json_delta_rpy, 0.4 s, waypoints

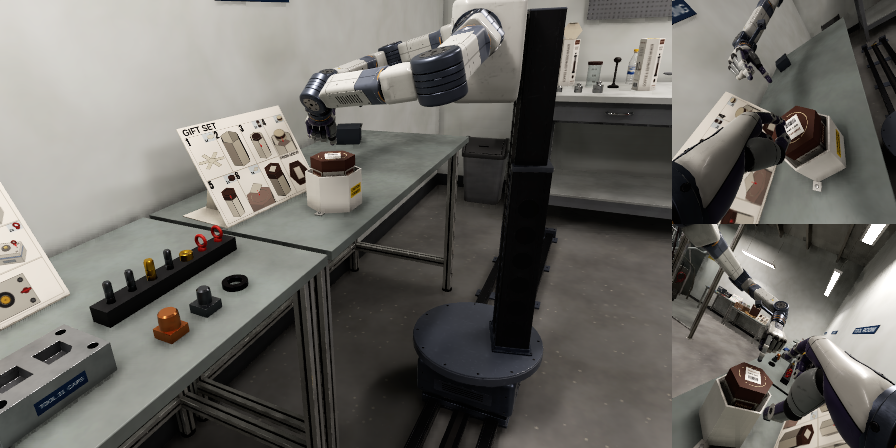R 495 54 1069, -18 63 -76, 0 77 64, 55, tips 15 -1 125, 15 95 126, 6 43 74, -10 40 66, -22 39 60. L 449 270 1008, 5 -17 -98, -25 95 -18, 0, tips 33 -78 94, 29 -108 122, 5 -40 64, -10 -38 59, -22 -37 55. Base. Camera 114 1514 1327, 23 -89 -39, -97 -23 -5

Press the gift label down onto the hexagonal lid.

{"right": {"position": {"x": 0.3, "y": 0.2, "z": -0.5}, "thumb": {"thumb_x": 0.1, "thumb_y": -0.2, "thumb_z": -0.2}, "index": {"index_x": -0.5, "index_y": -0.1, "index_z": -0.2}, "middle": {"middle_x": 0.0, "middle_y": 0.5, "middle_z": -0.5}, "ring": {"ring_x": 0.0, "ring_y": -0.3, "ring_z": -0.6}, "little": {"little_x": 0.2, "little_y": 0.0, "little_z": -0.6}}, "left": {"position": {"x": -20.5, "y": 77.9, "z": 26.3}, "rotation": {"roll": 0.0, "pitch": 0.3, "yaw": -0.3}, "thumb": {"thumb_x": 0.1, "thumb_y": 0.1, "thumb_z": 0.0}, "index": {"index_x": -0.1, "index_y": -0.4, "index_z": -0.2}, "middle": {"middle_x": 0.0, "middle_y": 0.0, "middle_z": 0.9}, "ring": {"ring_x": 0.0, "ring_y": 0.0, "ring_z": -0.1}, "little": {"little_x": 0.0, "little_y": 0.1, "little_z": -0.4}}, "base": {"forward": 0.1, "left": 0.4, "turn_left": 0.0}}
